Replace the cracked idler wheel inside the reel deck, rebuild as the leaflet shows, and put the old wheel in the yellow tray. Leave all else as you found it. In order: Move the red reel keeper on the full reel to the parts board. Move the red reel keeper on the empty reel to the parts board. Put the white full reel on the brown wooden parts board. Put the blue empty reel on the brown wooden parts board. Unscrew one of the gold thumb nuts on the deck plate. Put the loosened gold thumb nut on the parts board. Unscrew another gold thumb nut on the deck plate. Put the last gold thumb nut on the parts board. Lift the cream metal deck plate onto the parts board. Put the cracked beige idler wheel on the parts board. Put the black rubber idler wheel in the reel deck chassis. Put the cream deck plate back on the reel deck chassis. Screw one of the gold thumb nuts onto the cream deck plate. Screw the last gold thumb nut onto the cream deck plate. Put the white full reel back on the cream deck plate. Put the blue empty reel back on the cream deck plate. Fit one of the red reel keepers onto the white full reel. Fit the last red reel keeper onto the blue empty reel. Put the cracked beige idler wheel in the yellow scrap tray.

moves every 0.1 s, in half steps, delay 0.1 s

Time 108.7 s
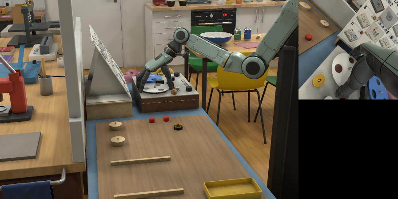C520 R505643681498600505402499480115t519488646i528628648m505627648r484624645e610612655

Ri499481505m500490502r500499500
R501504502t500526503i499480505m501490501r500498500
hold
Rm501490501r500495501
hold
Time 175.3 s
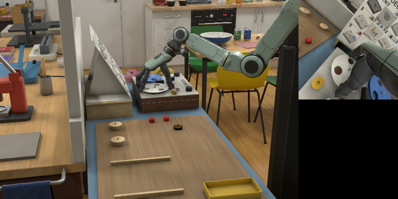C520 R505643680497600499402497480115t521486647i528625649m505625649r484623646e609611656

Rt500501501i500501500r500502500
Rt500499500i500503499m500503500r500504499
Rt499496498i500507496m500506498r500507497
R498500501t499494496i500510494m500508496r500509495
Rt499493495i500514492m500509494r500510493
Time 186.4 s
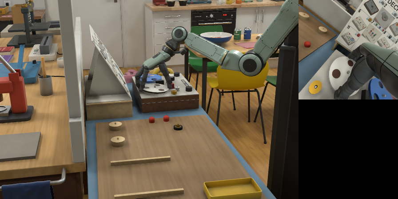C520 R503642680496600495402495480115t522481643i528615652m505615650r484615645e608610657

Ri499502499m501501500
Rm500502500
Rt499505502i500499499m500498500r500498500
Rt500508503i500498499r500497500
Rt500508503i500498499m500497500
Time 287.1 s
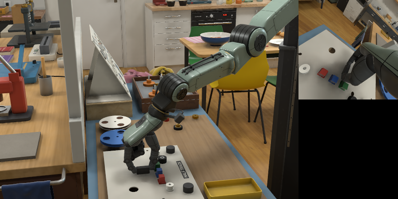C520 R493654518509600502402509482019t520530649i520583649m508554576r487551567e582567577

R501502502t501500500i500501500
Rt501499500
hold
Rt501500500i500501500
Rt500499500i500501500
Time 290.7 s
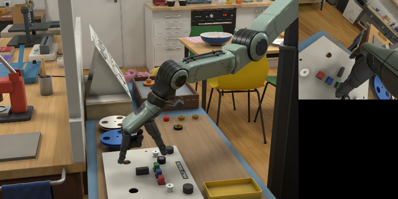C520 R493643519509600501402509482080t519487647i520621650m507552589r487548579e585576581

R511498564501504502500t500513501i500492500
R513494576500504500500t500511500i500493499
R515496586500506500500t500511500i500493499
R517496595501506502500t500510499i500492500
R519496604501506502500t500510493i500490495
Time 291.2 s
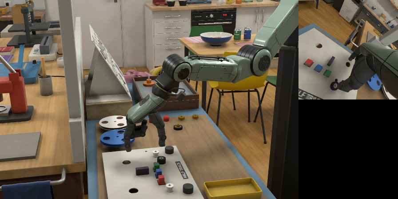C520 R496642539507600501401507487053t520507649i520607650m507552589r487548579e594595595

R518494607501506502500t501511485i500490490
R518494607501506502500t502509483i501490485
R520496608500508500500t502505488i502492486
R520496608502508499500t501506494i502491491
R518494607503506500500t501508497i502491496
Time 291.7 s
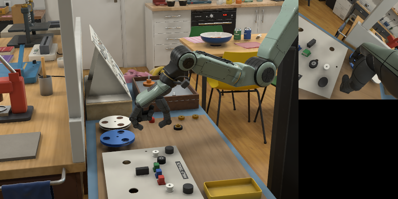C520 R501640568504600500400504493030t522522630i522589632m507552589r487548579e604608611

R517494608501506502500t500510499i501491499
R517496608501506502500i501495500
R518494607501508502500t500505500i500496500
R518494607503508500500t500499500
R518494607503506500500t501500500i500498500
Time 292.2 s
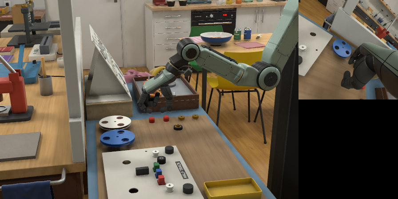C520 R506638598502600500400502500013t522533629i523579631m507552589r487548579e612615624

R518494607501506502500t500502500
R517494605501508502500t500504498i501494498m500500499r500500499
R516496606501508502500t500501500i500499500m500501500r500500501
R511494607501506502500i500501500r500500501
R507494608501506502500m500500501
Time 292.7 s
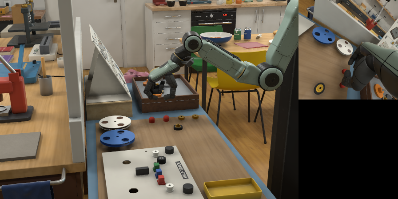C520 R510637628500600500400500506010t522535628i524576630m507552589r487548580e618618634

R503494606501506502500
R502496604501508502500
R500496606501508502500
R501498607501506502500
R501500607501506502500
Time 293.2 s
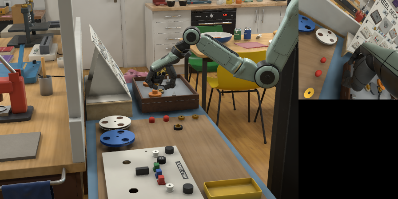C520 R511635658498600500401498512012t522534629i523578630m507552590r487548580e617617643

R501500607501508502500
R501498607500508503500
R502502604501508504500
R503510593502506503500
R502526562
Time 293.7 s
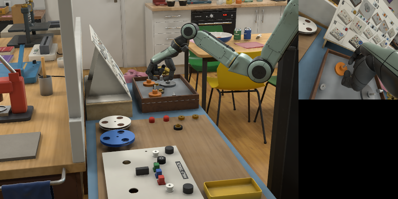C520 R511636687496600500402496518012t522534629i523578630m507552590r487548580e615614653

R502538529
R500526507
R500508500501502502500
hold
hold
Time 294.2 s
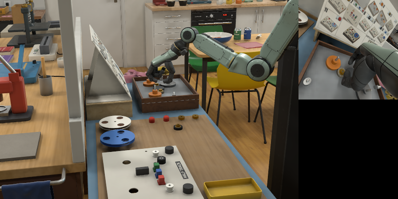C520 R511642693495600501402495520012t522534629i523578630m507552590r487548580e616615654

R499520498
R499540498
R502546499
R500540500
R500522500
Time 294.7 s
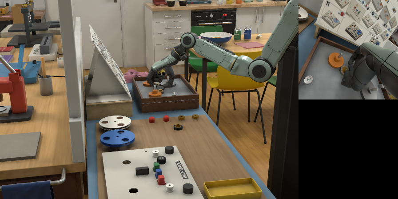C520 R511650693495600501402495520012t522534629i523578630m507552590r487548580e618616653

hold
R500502500
Rt500502500i500499500
Rt500505500i501495500
hold
Ri500495500
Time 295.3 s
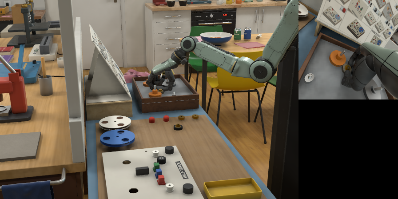C520 R511652693495600501402495520009t522536628i524577630m507552590r487548580e618616653

Ri500495500
Rt500502500i500495500
Rt500502500i499500500
Rt500503500i500501500
Rt500501499i500497499r500500499
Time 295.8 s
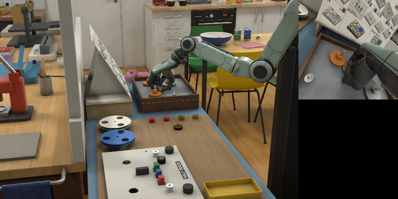C520 R511652693495600501402495520003t522540629i524571631m508552589r487548580e618616653

Rt500504498i501493497m500500497r500500497
Rt501507496i502490495m501500496r500500496
Rm501500496r500500496
Rt501508497i502491496m500500496r500500496
Rm500500496r500500497
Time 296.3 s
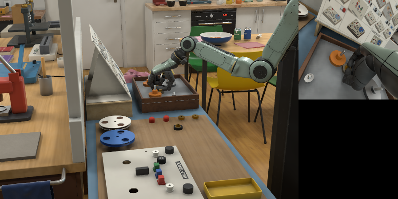C520 R511652693495600501402495520001t522540628i525569630m508552585r487548575e618616653

Rm500500496r500500497
Rm500500496r500501497
hold
R502500499m500500496r500501497
R502496499
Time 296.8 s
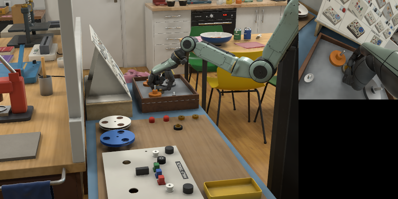C520 R511652693495600501402495520001t522541628i525569630m508552579r487549571e618616653

R500492500m500501498r500501498
R500488500
R502482499m500502499r500502499
R500476500
R502468499
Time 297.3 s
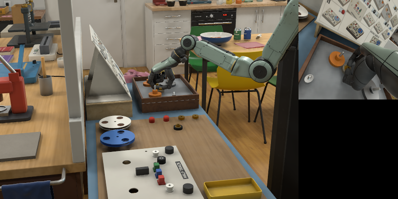C520 R511649693495600501402495520002t522541628i525569631m508554576r487551568e617615653

R504448492
R507434480
R518446451499496498500
R530470424500492497500
R536488409502492499500
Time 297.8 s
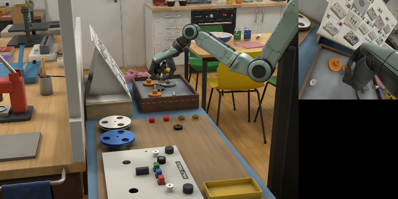C520 R514636686495600501402495518002t522541628i525569631m508554576r487552568e619616650

R537496407500492500500
R536500405499492498500
R537504407499492498500
R537508407499492498500
R537512407499492498500
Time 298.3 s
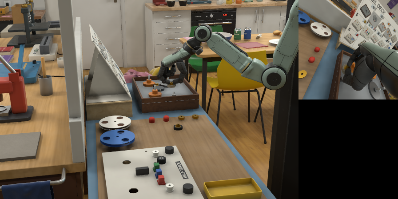C520 R524635660495600501401495510002t522541628i525569631m508554576r487552568e631621640

R537516407497492500500
R535522411497492500500
R535526411499492498500
R535528411499492498500
R535528411497492500500
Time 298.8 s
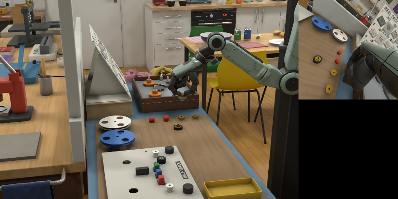C520 R535640634496600501400496503002t522541628i525569631m508554576r487552568e645624634

R536530412497492500500
R535528413498492501500
R533528412500492500500t502508496
R535530411499492498500
R533534417497492500500
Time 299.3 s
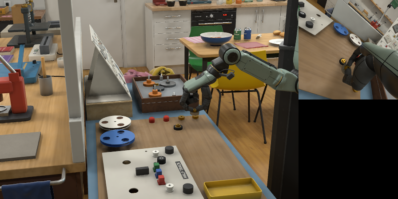C520 R544648609495600501400495496002t523541628i525569631m508554576r487552568e655624634

R524544442
R514552469
R506546488
R500534497t501506498i500493497
R498518501t500502499i500498499
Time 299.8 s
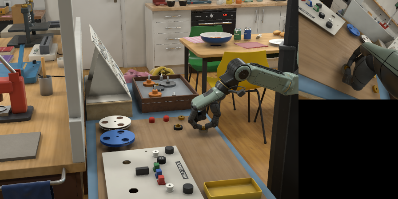C520 R549660598496600500400496493002t523541628i525569631m508554576r487552568e659624636

Rt500499500i501500500
Ri501501500
Rt500499500i500501500
Rt500499500i500501500
Rt500497500i499503500
Rt500493500i499509499m500499504r500499503
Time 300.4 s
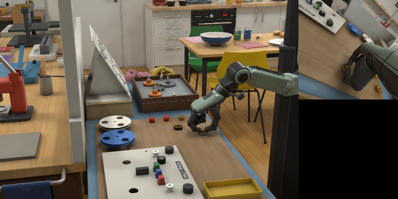C520 R549662598496600499400496493005t523539628i525571631m508554576r487552568e660624636

Ri499507499m500498508r500499506
Rt499498500i499504500m500498509r500499506
Rt499501500m500499508r500499506
Rm500500506r500498505
Rr500498505
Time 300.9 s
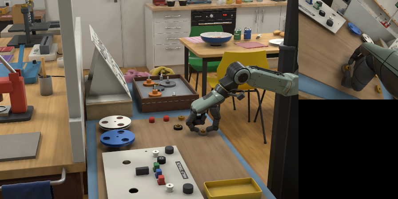C520 R549662598496600499400496493012t522534628i523578630m508552587r487550576e660624636

hold
hold
R500480500
R498462501
R484460509500502500500
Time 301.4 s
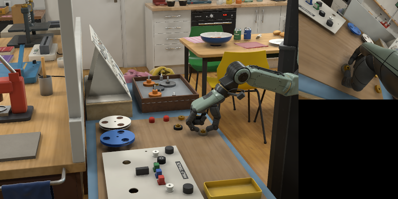C520 R549659598495600499400495493012t522534628i523578631m508552589r487548580e659624636

R467466520502506499500
R447480533502510499500
R432494542500512500500
R430500543500512500500
R435500540500512500500
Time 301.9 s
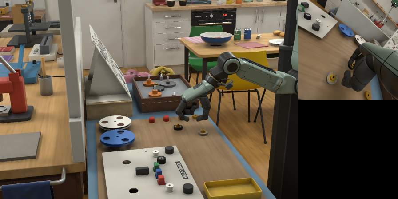C520 R538653605496600500400496500012t522534628i523578631m508552589r487548580e649624632

R452506529501510502500
R472510519501506502500
R487508510
hold
hold
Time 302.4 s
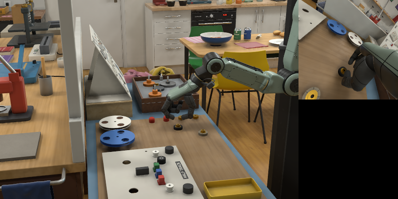C520 R526655612496600500400496507012t522534628i523578631m508552589r487548580e640623631

hold
R501516502
R501530502
R501534502
R500530500
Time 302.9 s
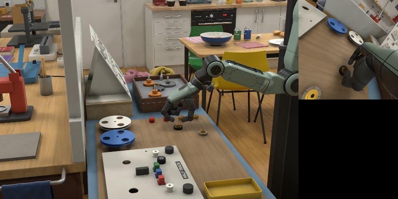C520 R526658613496600500400496507012t522534628i523578631m508552589r487548580e641623631

R500518500
hold
hold
Rt500501500i500498500
Rt500504500i500495500
hold
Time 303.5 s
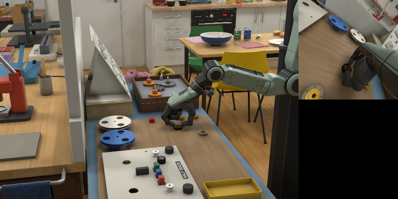C520 R526662613495600500400495507011t522535628i523577630m508552589r487548580e642623631

Rt500504500i501495500
Ri501495500
Ri501495500
Rt500502500i499500500
Rt500499500i500499499
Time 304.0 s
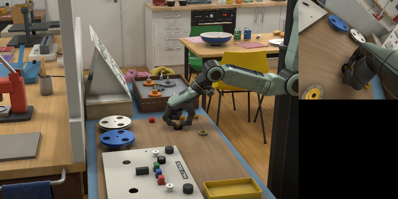C520 R526662613495600500400495507003t522539628i524571631m508552589r487548580e642623631

Rt501502499i501496498m500500498r500500498
Rt501506497i502492496m500500496r500500496
Rt501508496i501491496
Rt501509497i501492497m500500496r500500496
Ri501492497m500500496r500500497
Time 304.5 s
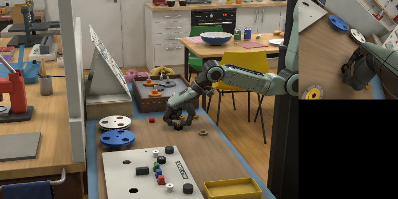C520 R526662613496600500400496507002t522540628i525569629m508552585r487548576e642623631

Rm500500496r500500497
R500500500m500500496r500501497
R500490500m500500496r500501497
R500476503
R498452514500502500500t501509496m500501497r500501497
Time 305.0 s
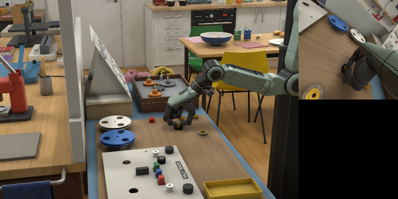C520 R526660613496600500400496507001t522540628i524568630m508552579r487549571e642623631

R495434529
R488438557500502500500
R483450581500504500500m500501499r499502499
R482456592502504499500
R483458593502504499500
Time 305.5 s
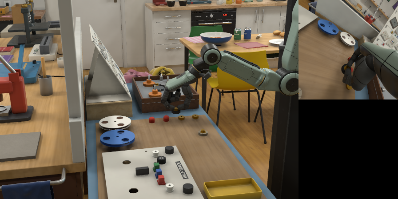C520 R524645627495600500401495510002t522540628i524569630m508554576r486551568e635622633

R483460593
R482462592500504500500
R482470595500506500500
R481480597502506499500
R481488600
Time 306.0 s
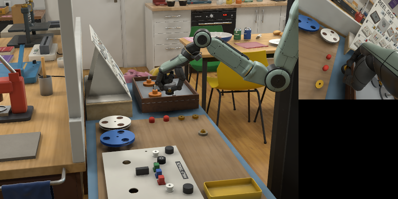C520 R518636654496600500401496514002t522540628i524569630m508554576r486552568e625620640

R481494600503504500500
R481498600501506502500
R481500600
R482504599501504502500
R484514591502506499500
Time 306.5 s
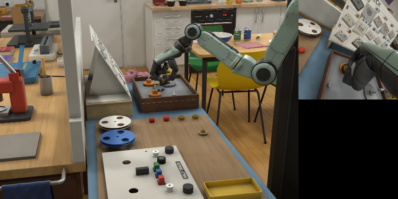C520 R513635682496600500402496517002t522540628i524569630m508554576r486552568e616615651

R489534561
R494550532
R498542511
R502522499
R502508496
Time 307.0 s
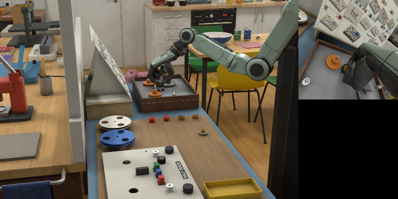C520 R510644694497600500402497519002t522540628i524569630m508554576r486552568e615614654

R500504497501500502500
hold
hold
hold
R500504500
R500508500
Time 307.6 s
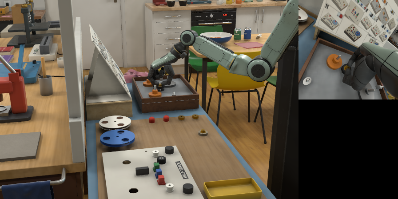C520 R510645693496600501402496519002t522540628i524569630m508554576r486552568e616615654

R500510500
R500510500
R502510499
R502510499
R499512498
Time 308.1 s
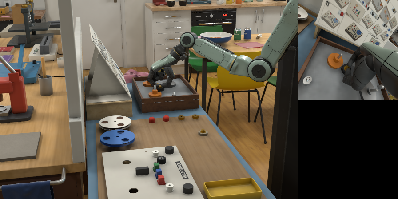C520 R511648693496600501402496519002t522540628i524569630m508554576r486552568e617615653

R497512500
R500512500
R500512500
R500508500
R500504500
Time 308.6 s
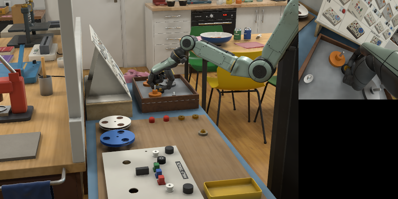C520 R510651693496600501402496519002t522540628i524568630m508554576r486552568e617615653

hold
hold
hold
Rt502507497i501494497
Rt500502499i500498499
Rt500499500i500501500
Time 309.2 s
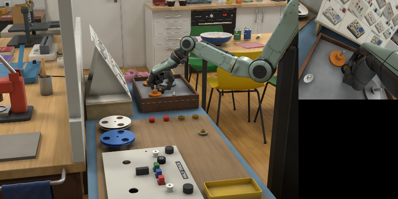C520 R510651693496600501402496519002t522540628i524569630m508554576r486552568e618615653

hold
Rt500499500i500501500
Rt500499500i500501500
Rt500497500i499503500
Rt501493501i499509500m500499504r500498503
Rt501495500i499507500m500498508r501497507
Rt501498500m500498509r501497508
